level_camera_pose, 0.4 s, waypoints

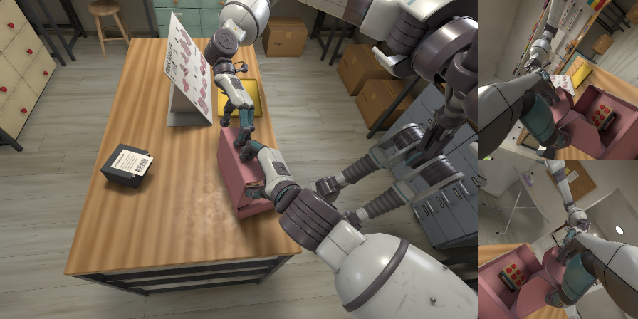R 14 542 459, -16 84 -52, 53 -37 -76, 76, tips 22 8 153, 30 104 155, 6 104 154. L 62 543 324, -44 84 30, 6 36 -93, 79, tips 22 -7 153, 30 -106 155, 6 -106 154. Base. Camera 1574, 5 83 56, 100 -6 0
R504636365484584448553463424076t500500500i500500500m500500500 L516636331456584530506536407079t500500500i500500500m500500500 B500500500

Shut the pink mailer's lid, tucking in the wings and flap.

R510639367475581447562471427061t500506500i500499500 L522639334448581526497529404061t500491500i500504500m500501500
